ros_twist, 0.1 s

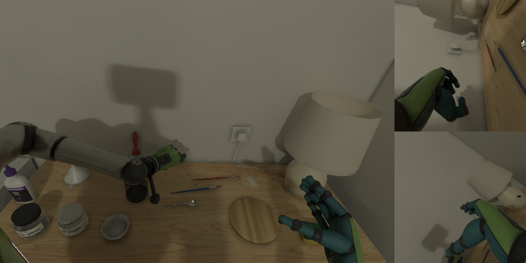R 499 -122 350, -2 98 17, 99 0 14, 96, tips 15 -12 123, 21 106 124, 4 106 125, -13 107 122, -28 104 102. L 548 319 121, 52 54 -66, -85 41 -34, 14, tips 17 -27 106, 17 -68 108, 6 -43 74, -10 -40 66, -22 -39 59. Camera 162 -132 662, 63 55 -55, 69 -72 8

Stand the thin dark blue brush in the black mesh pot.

right_twist: {linear: {x: 0.000, y: 0.000, z: 0.000}, angular: {x: 0.00, y: 0.00, z: 0.00}}
right_gripper: {position: 0.096}
right_thumb: {thumb_x: 0.000, thumb_y: 0.000, thumb_z: 0.000}
right_index: {index_x: 0.000, index_y: 0.000, index_z: 0.000}
right_middle: {middle_x: 0.000, middle_y: 0.000, middle_z: 0.000}
right_ring: {ring_x: 0.000, ring_y: 0.000, ring_z: 0.000}
right_little: {little_x: 0.000, little_y: 0.000, little_z: 0.000}
left_twist: {linear: {x: 0.057, y: -0.092, z: -0.050}, angular: {x: -0.37, y: -0.01, z: 0.59}}
left_gripper: {position: 0.014}
left_thumb: {thumb_x: 0.000, thumb_y: 0.000, thumb_z: 0.000}
left_index: {index_x: 0.000, index_y: 0.000, index_z: 0.000}
left_middle: {middle_x: 0.000, middle_y: 0.000, middle_z: 0.000}
left_ring: {ring_x: 0.000, ring_y: 0.000, ring_z: 0.000}
left_little: {little_x: 0.000, little_y: 0.000, little_z: 0.000}
